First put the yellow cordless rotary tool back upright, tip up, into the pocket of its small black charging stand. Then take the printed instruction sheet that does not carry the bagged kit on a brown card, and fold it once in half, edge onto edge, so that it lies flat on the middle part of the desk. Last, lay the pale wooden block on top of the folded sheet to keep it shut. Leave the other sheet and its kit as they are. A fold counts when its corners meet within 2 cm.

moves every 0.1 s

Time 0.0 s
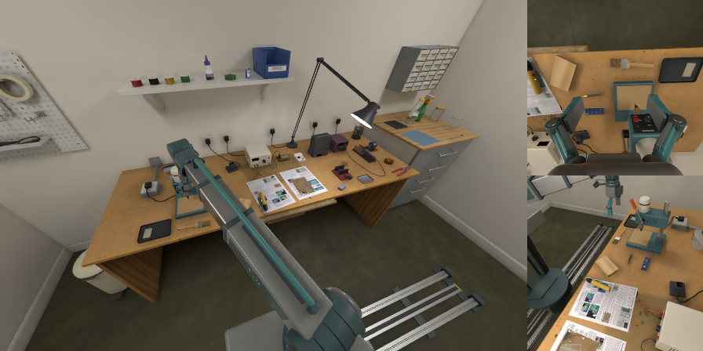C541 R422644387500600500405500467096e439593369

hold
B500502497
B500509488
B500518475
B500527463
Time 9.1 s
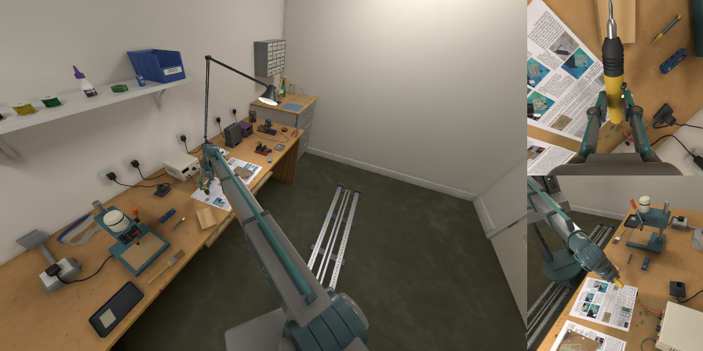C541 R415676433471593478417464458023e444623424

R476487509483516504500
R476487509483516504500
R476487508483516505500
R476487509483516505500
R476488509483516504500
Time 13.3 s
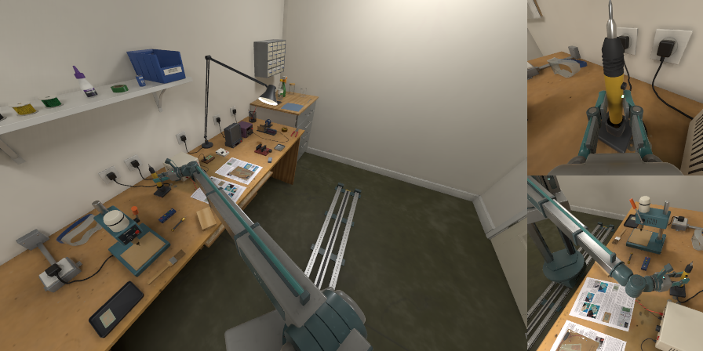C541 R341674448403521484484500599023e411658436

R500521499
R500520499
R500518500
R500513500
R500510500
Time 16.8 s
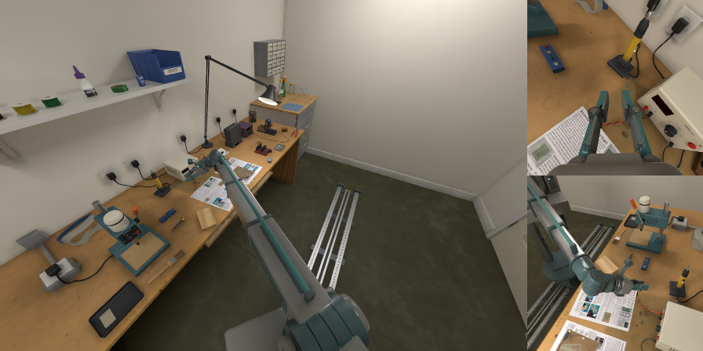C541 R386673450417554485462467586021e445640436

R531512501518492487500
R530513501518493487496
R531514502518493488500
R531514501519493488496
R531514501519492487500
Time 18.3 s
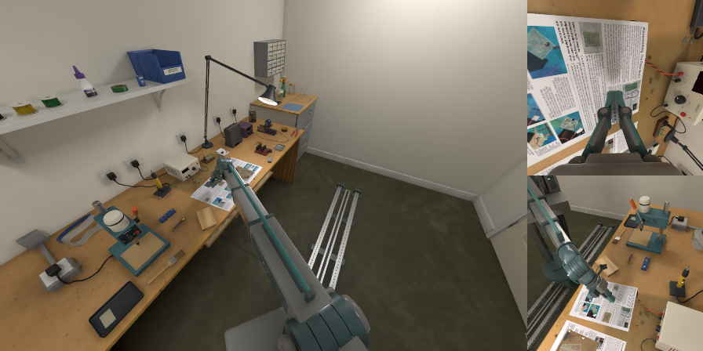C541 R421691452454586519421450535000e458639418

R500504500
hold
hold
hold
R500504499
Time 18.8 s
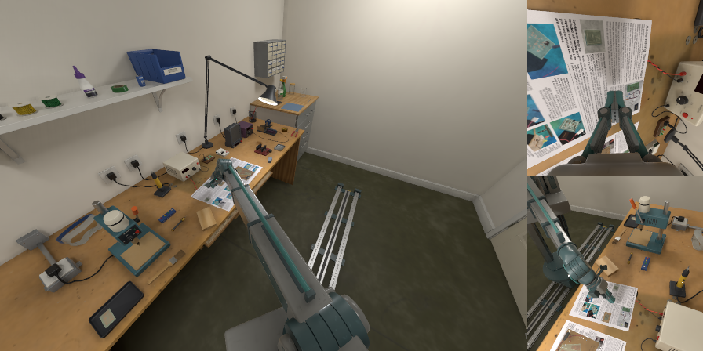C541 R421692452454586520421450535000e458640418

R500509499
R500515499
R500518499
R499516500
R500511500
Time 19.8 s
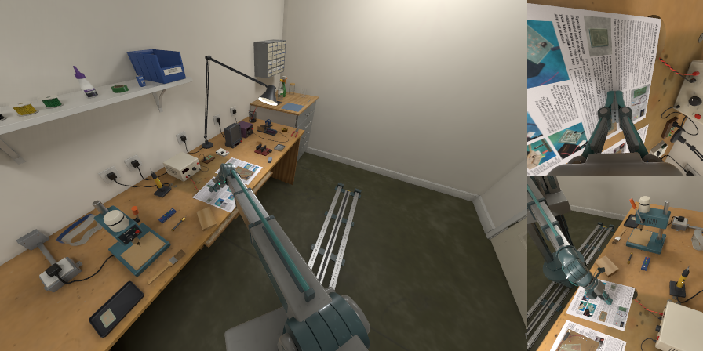C541 R424698450454586521422449536000e462646415

R537504485500506499500
R537504485500506499500
R536504486499506499500
R529504488
R521504491499503499500
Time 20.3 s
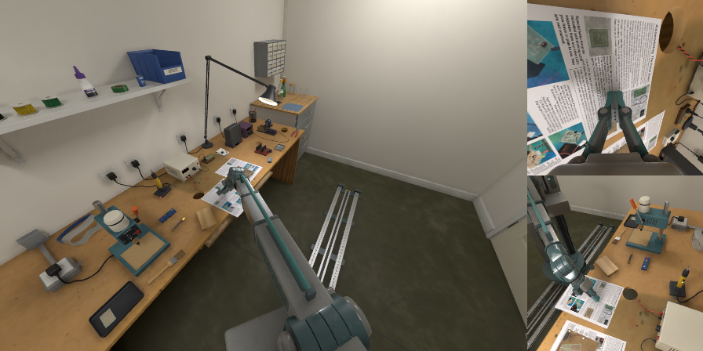C541 R440698444456586525425449543000e474645407

R513504495
hold
hold
hold
hold
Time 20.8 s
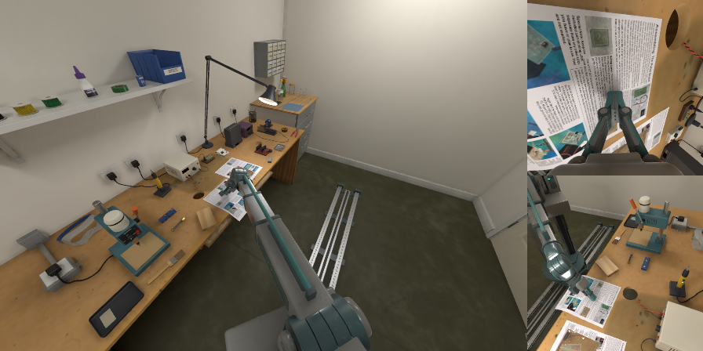C541 R443698443457586526426450544000e477645405

hold
R504499498501500501500
R508494495502500503510
R516488490504500507506
R524484485506500511509
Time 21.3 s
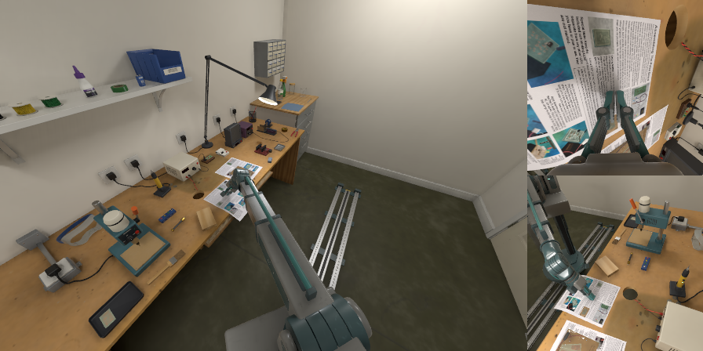C541 R445696441454584527427446543006e480645402

R535485480509500515500
R543489475510500518510
R549493471512500519500
R552497469512500520507
R553500468512501520500
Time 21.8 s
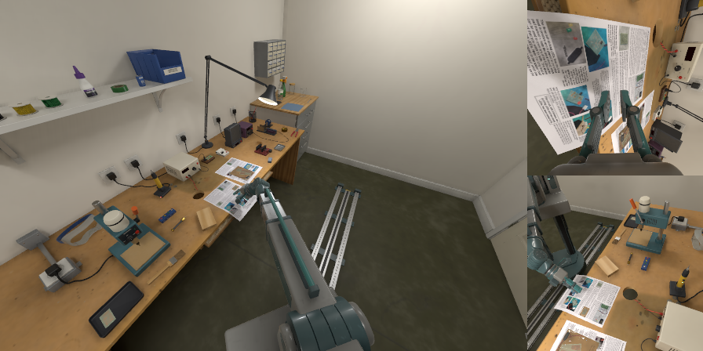C541 R462692431435566538443425534020e505649385

R554501468512501520507
R551503469512500520500
R548505472512500520506
R540509476512500520500
R533513481512500520505
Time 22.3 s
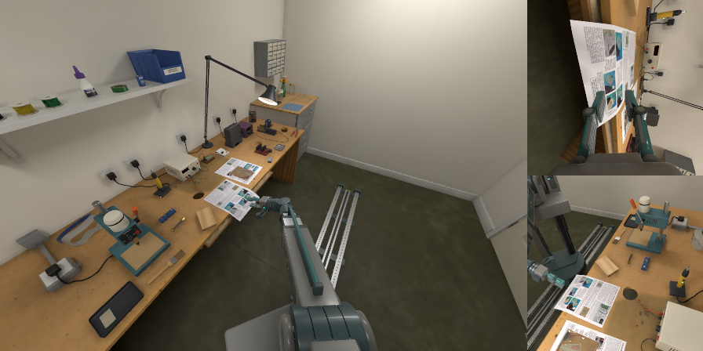C541 R482693419421540547466408521032e530664368

R524517486512500520500
R517521490512500520503
R511523494512500520500
R506523497512500520500
R501521500512500518500
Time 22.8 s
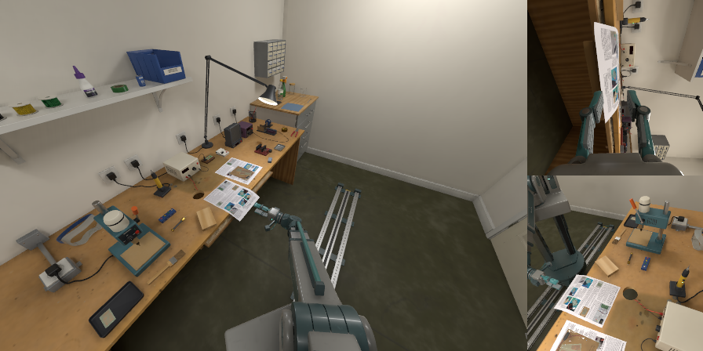C541 R491701414414507551494400504039e538686364

R497518502510501516500
R496514503508500512500
R495510503505500508500
R497505502503500505500
hold
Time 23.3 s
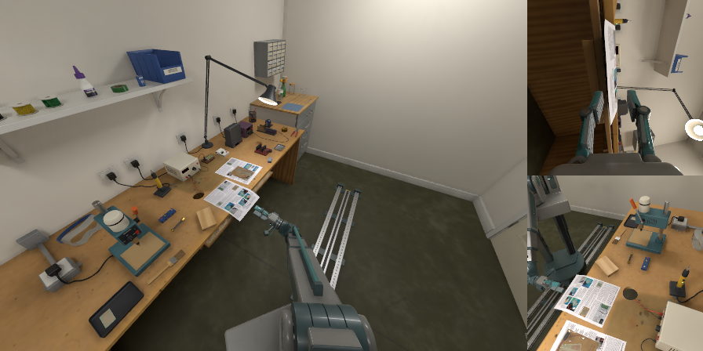C541 R489707415415483551514401491039e537702366

hold
hold
R495502503502500503497
R491503507503499506500
R483503512505499508490
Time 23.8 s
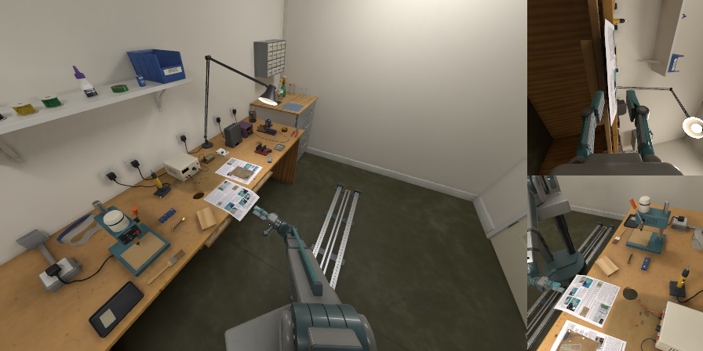C541 R488708415416479550518402489036e535704367

R478500515505500508485
R474496516
R473492516502500503497
R473490516
R473489516
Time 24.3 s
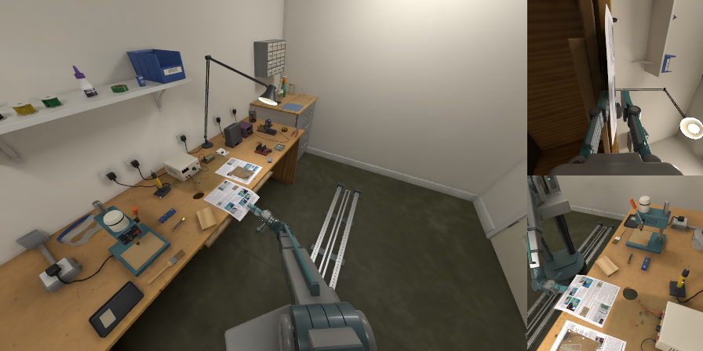C541 R478706422418471549525404485019e526708374

R477491514
R482492510
R490496506
hold
R498500501
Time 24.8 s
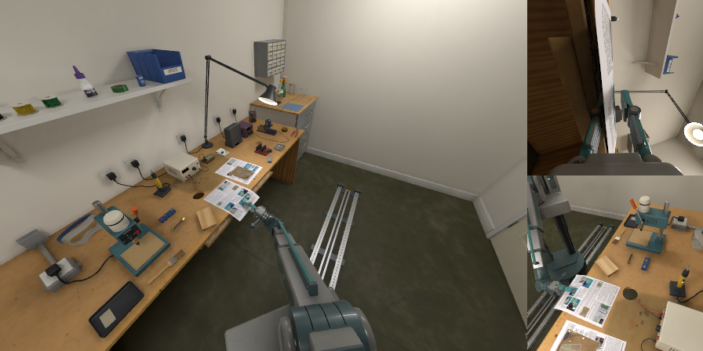C541 R471703426418471549525404485019e520705378

R499500500500500500481
R500500500
hold
hold
R500500500
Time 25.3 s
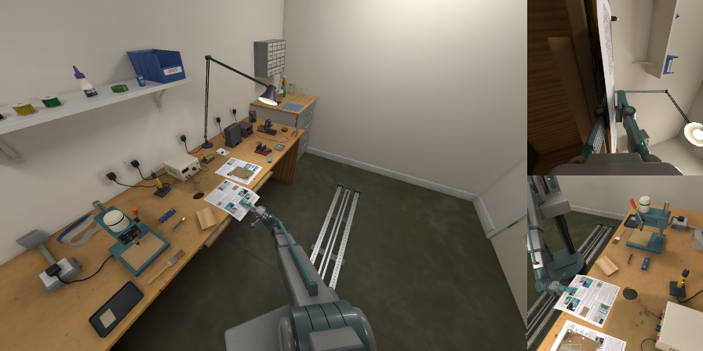C541 R471703426418471549525404485001e520705378

hold
hold
hold
hold
R500498500498500498500
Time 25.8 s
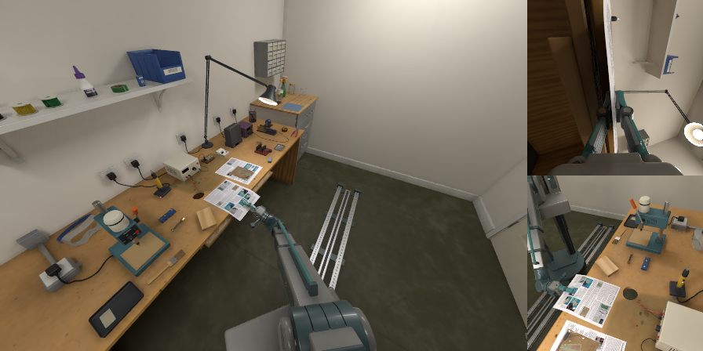C541 R471703426418471549525404485001e520705378

R501495500497500496500
R501490500495500491500
R501485500493500487500
R501481499490500484500
R501478498488500481500
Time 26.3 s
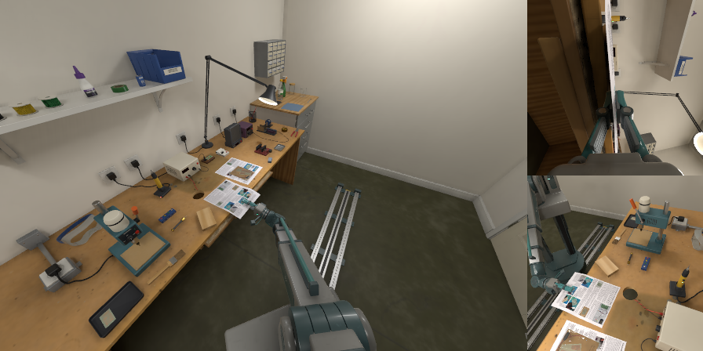C541 R471699426415486550512401493001e522694376

R502477498488500480500
R502476499488501479500
R503475499488501479500
R503474499488500479500
R503473499488500479500
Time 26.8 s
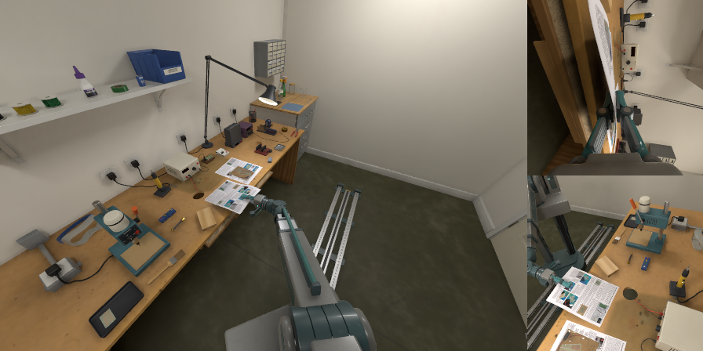C541 R472689425416520550483402510001e522668374

R502472499488500479500
R501470499487501479500
R501468499487501478500
R502467500487501478500
R502467500488500479500
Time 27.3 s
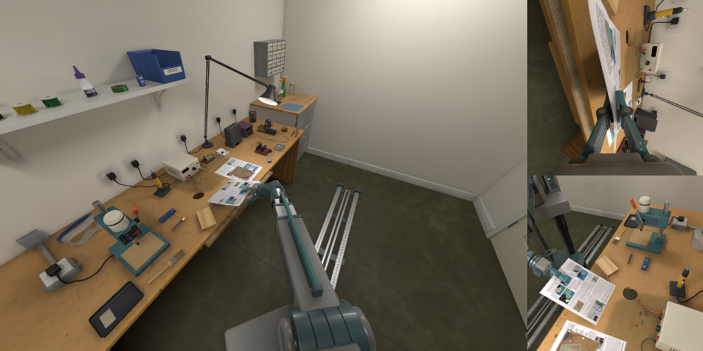C541 R472677425426550544457414526001e517642376

R503467500488500479500
R503467499488500479500
R502467499487500479500
R502466499487500479500
R501465500487501479500
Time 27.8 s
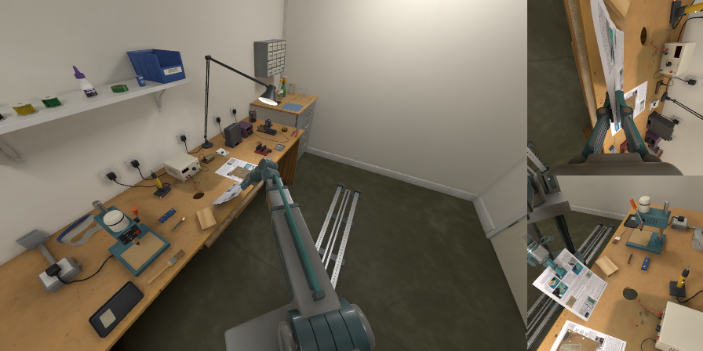C541 R473662425447579531432439540001e508618383

R501464500488501478500
R501463500488500478500
R501464500488500479500
R500466500488500481500
R500470500489500483500
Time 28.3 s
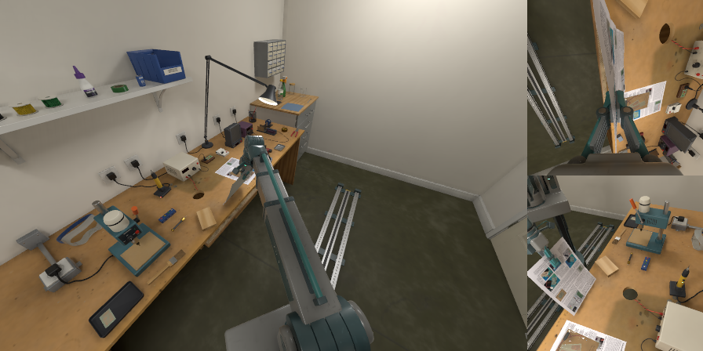C541 R474647424475595516418470549001e495598392

R500477500491500486500
R500484500494500490500
R500491500
hold
R500499499499499499500
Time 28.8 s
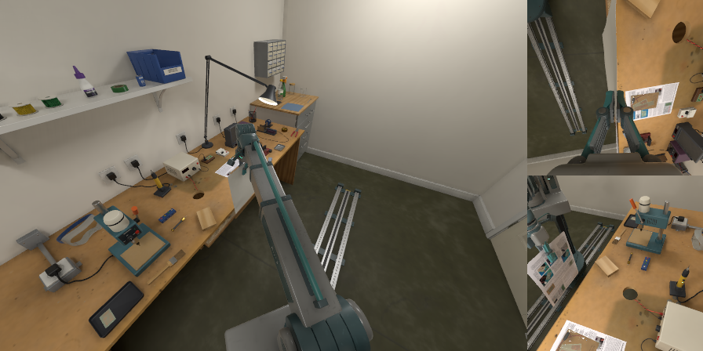C541 R474640424488599508415486551001e489590397

hold
R500500500
R500500500500500500500
hold
hold
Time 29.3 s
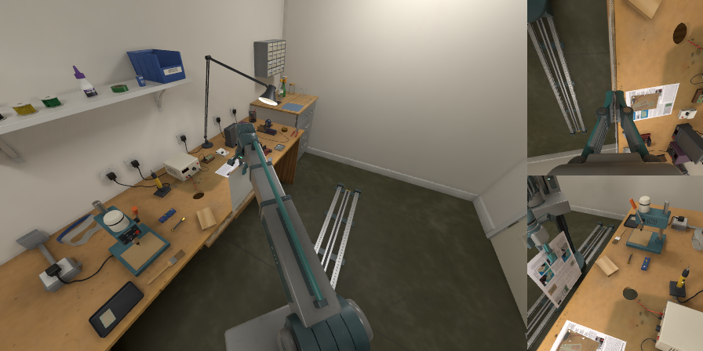C541 R474640424488599507415486550001e488590397

hold
hold
hold
R499507501
R498514501
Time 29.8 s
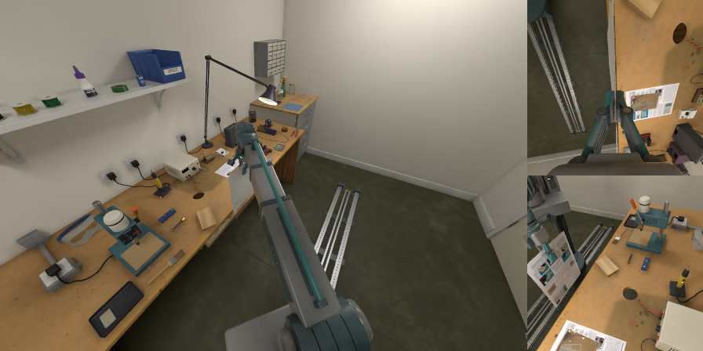C541 R474640424488599507415486551001e488590397

R493522504
R485525509
R474525516
R463522522500500501500
R452516528501500502500
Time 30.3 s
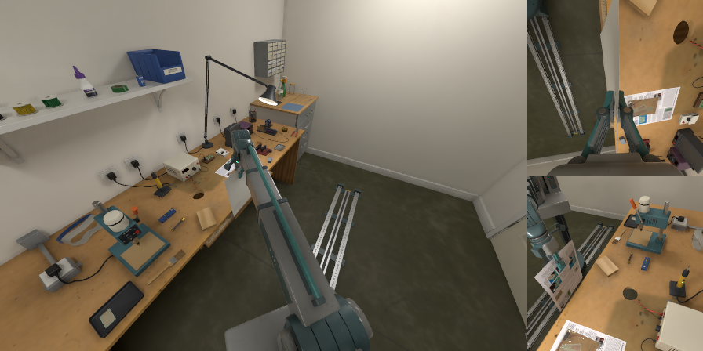C541 R468649428488599507415486551001e482598402

R445511532502500504500
R443509534504500507500
R444510534506500510500
R448512531508500514500
R452514528510500517500
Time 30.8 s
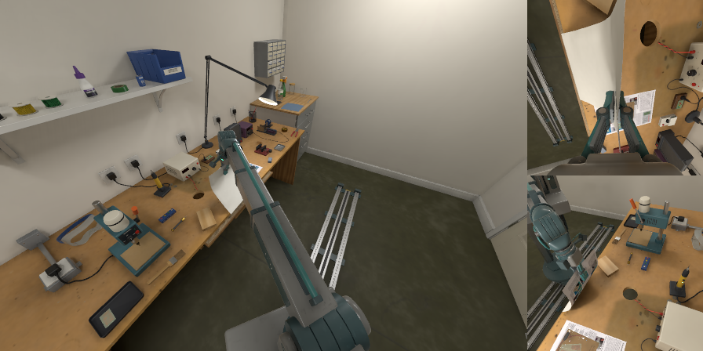C541 R443655442478597513417475549001e466603413

R461514523512500519500
R471515517513500520500
R482514511513500521500
R491513506513500522500
R497513502513501522500
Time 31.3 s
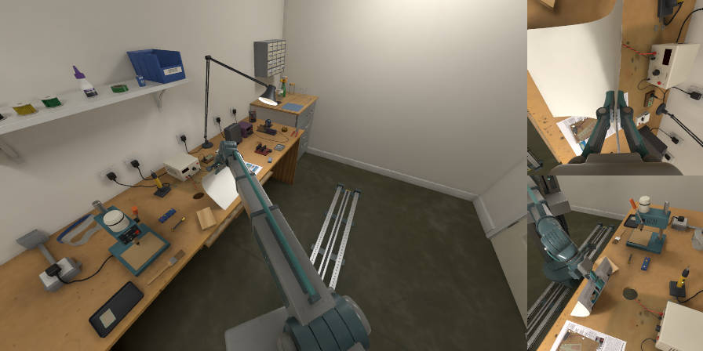C541 R431661450452583528428445542001e468615411

R500513500513500522500
R501513499513500521500
R502513499513500521500
R502513500512500521500
R501514499512500521500
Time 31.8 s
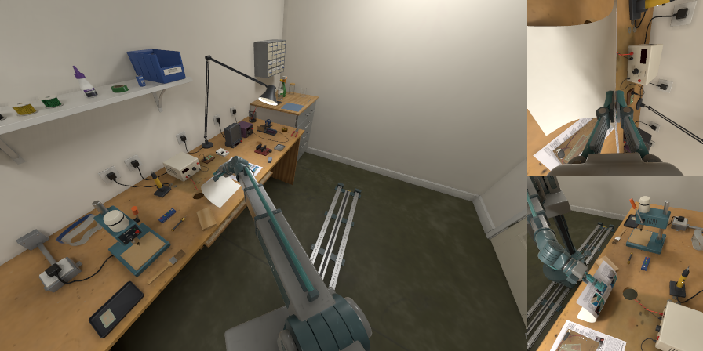C541 R431666450430559541449419530001e479632403

R501515500512501521500
R502516500513501521500
R502517500513501521500
R503518499512500521500
R506522497512500520500
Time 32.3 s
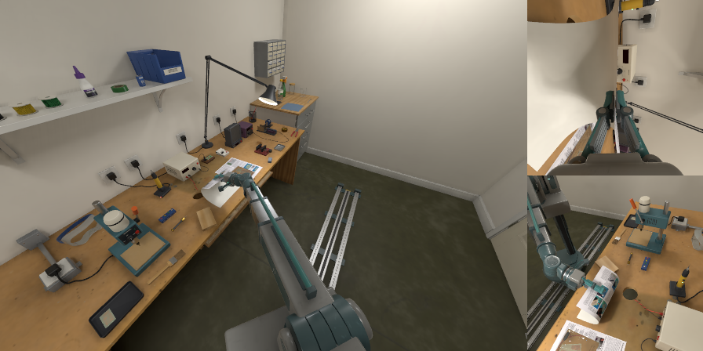C541 R431673449417527549476404514001e486653398

R511526494511500518500
R516529492509501514500
R518529490506501510500
R517524490
R514518491
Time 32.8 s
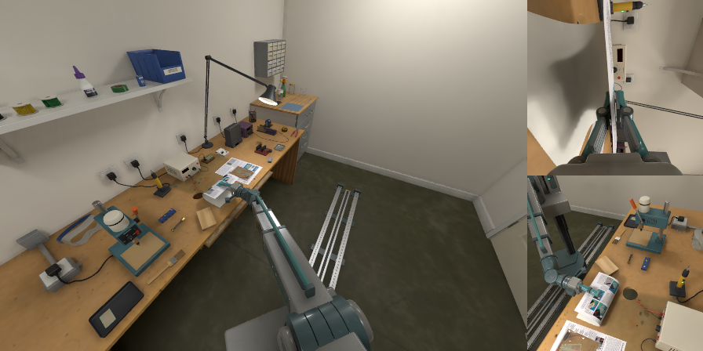C541 R436684446414506551495400503001e493673394

R509511494
hold
hold
hold
hold
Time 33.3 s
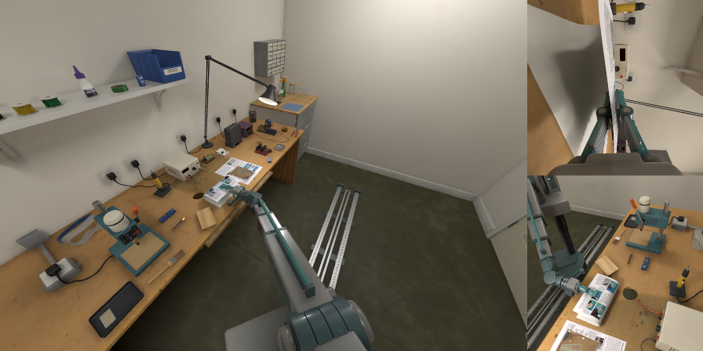C541 R439687445414505551496400502001e495676393

R499501502498499496500
R498502503495499492500
R497503504492499487500
R497503503490500483500
R498504502489500481500
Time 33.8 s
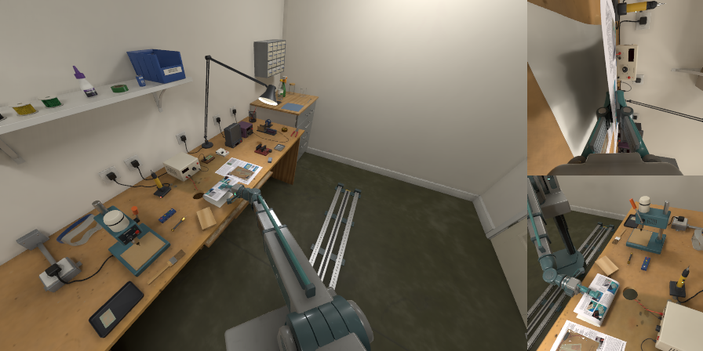C541 R438688446415519549484402510001e494670395

R499504502488500479500
R501504501488500479500
R501504501488500479500
R500504501488500479500
R499505501487500478500
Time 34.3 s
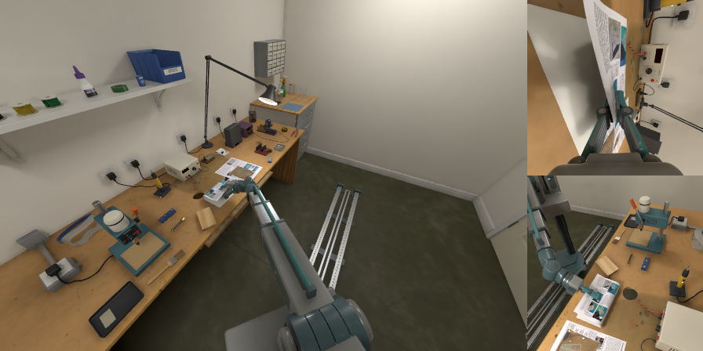C541 R438690446425551543456414525001e488656398

R499505501487501478500
R500505501488501478511
R502507500488501479500
R503508499488500479513
R503509499488500479500
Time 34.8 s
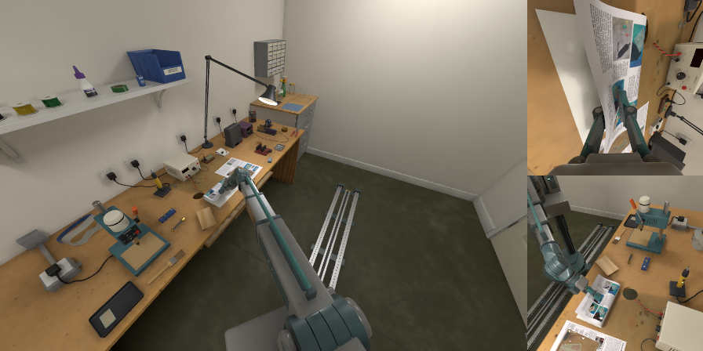C541 R438693446446578532433437539014e478645405

R502508499488500478500
R500507500487500478500
R500506501487500479504
R500505501487500479500
R499506500488500479505
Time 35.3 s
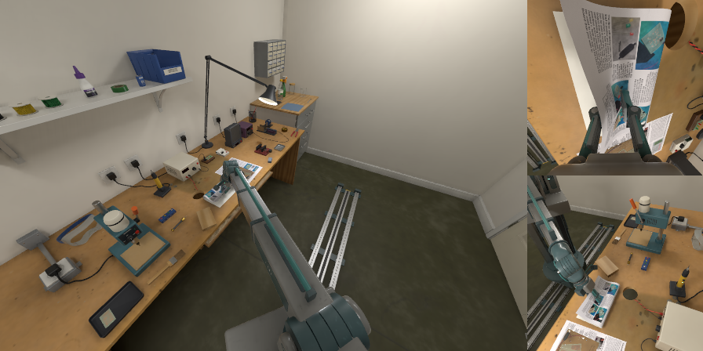C541 R439695446472595516418468548018e465639414

R500506500488500479500
R500506500488500479503
R500506500490500482500
R500505500492500486509
R502504498495500491500
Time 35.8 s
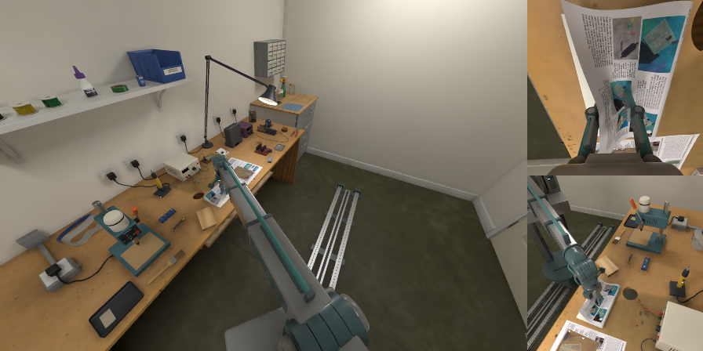C541 R439698446499600501414499551031e451639423

R504503498497500495521
R507503496498500497500
R508504495498500497525
R509502495496500494500
R508500495494500491516
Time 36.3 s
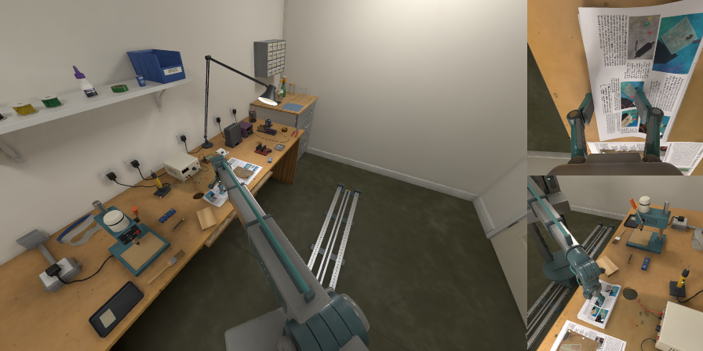C541 R441698445505600497414506551064e449640424

R506498497491500486500
R505496497490500483509
R503496498490500483500
R502497499492500485500
R501499499494500490500
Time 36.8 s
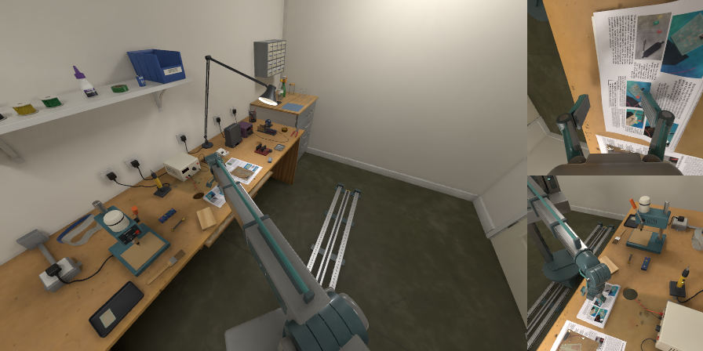C541 R443696443527595485418531548081e440640430

hold
hold
hold
hold
R499502501500500500491
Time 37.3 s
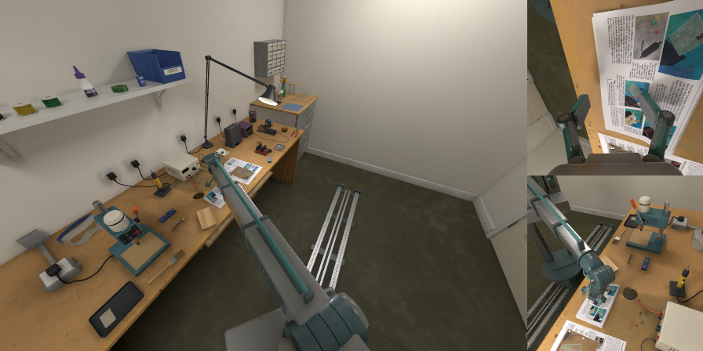C541 R443696443531593482420536547080e438641432

R497502502500500500474
R494503504
R491503505500500500466
R490504506
R489504506500500500476
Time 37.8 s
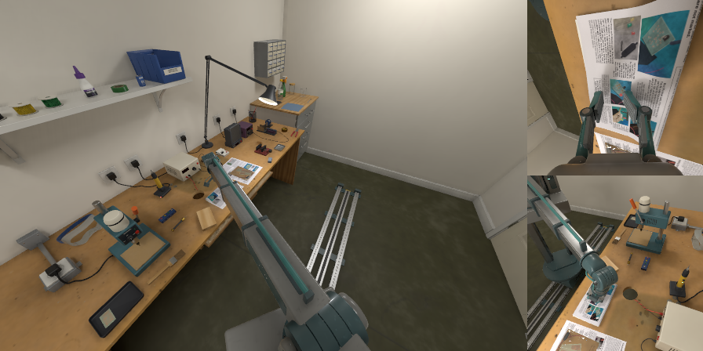C541 R441697444531593482420536548038e436641433

R489504507
R489503507500500500480
R491502505
R493502504
hold
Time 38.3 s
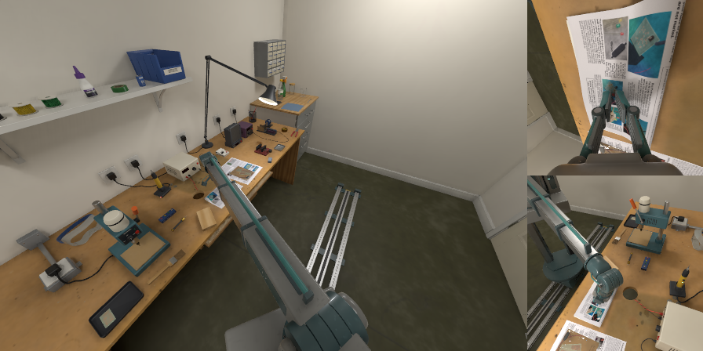C541 R437698447531593482420536548012e432642436

hold
hold
R499501500
hold
hold
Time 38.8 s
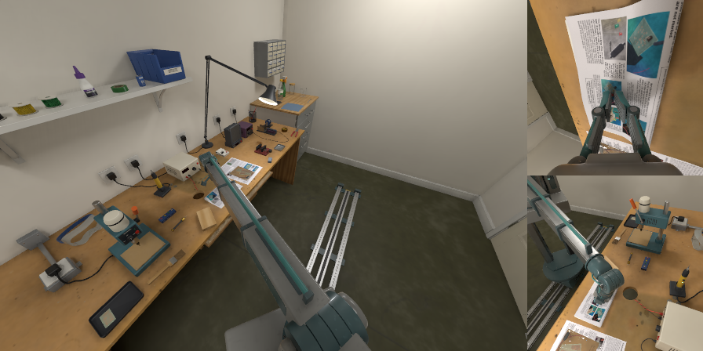C541 R436698447531593482420536548012e431643436

R500501500501500502500
R501501500502500505500
R501501499505500509500
R502502499507500512500
R502502499509500514500
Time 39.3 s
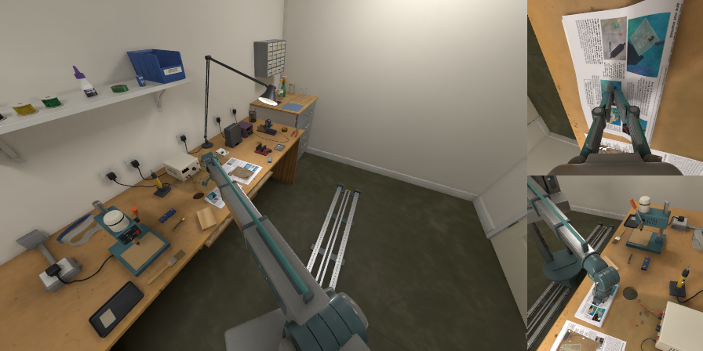C541 R436698447523596486417527549012e436641433

R503502499509500516500
R503502499510500516500
R503502498509500516500
R502502499508500513500
R501503499505500510507
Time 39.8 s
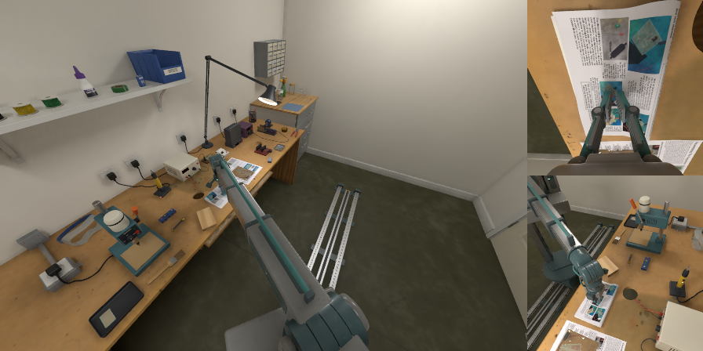C541 R437698447502600499414502551012e448639425

R500503501
R497504502501500503521
R495505503
R493506504500500500529
R492506505
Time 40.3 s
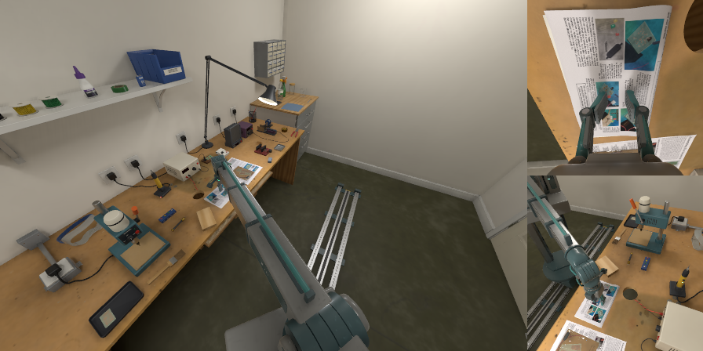C541 R436698447497600502414496551042e450640425

R491506506500500500519
R490505506
R490505506500500500520
R490505506
R491504506500500500514
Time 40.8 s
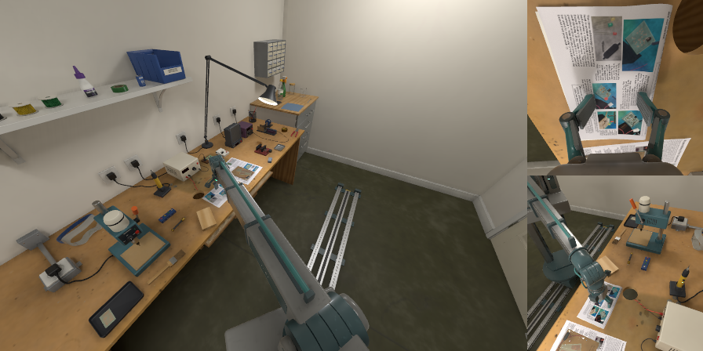C541 R432700450497600502414497551076e446641427

R492504505500500499500
R494503504499500498500
R496503503
R498504502499499498500
hold
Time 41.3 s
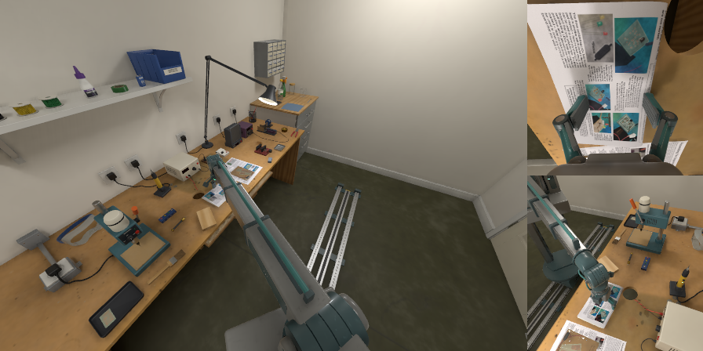C541 R430701451499600500414499551085e442642429

hold
R499503500500500500500
hold
hold
R500503500
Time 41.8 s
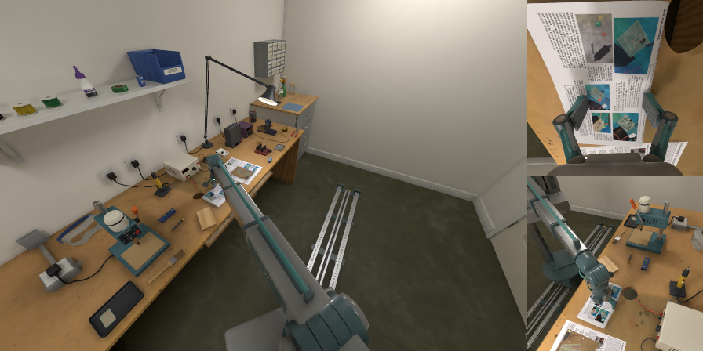C541 R430701451500600500414500551085e442642429

R500501500500499500500
R500493500500496500500
R499484500500491500493
R498477500500485500500
R497476500500480500488
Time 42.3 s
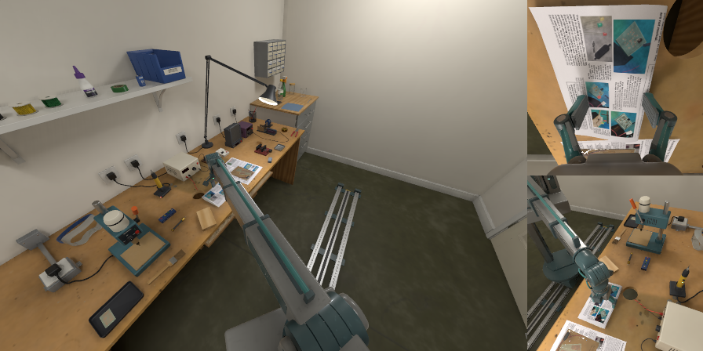C541 R430697451500600500410500543084e442638429

R495483501500477500500
R494491502500476500485
R493495502500476500500
R493497502500477500490
R493498502500477500500
